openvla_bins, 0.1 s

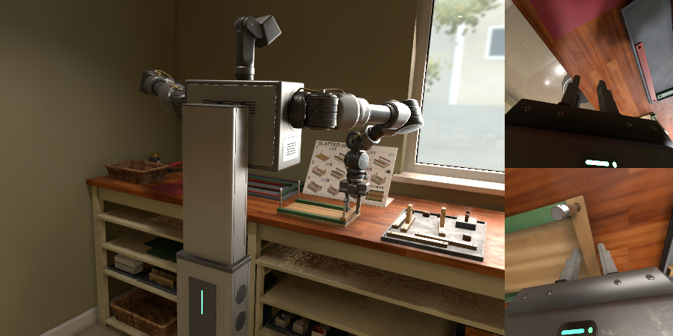R 412 174 1623, -3 98 19, 85 12 -51, 33. L -239 -67 1899, -3 98 19, 97 -2 25, 33. Base. Camera 515, 3 -98 -19

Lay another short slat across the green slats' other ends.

129 119 126 128 128 128 76 128 128 128 128 128 128 76 128 128 128
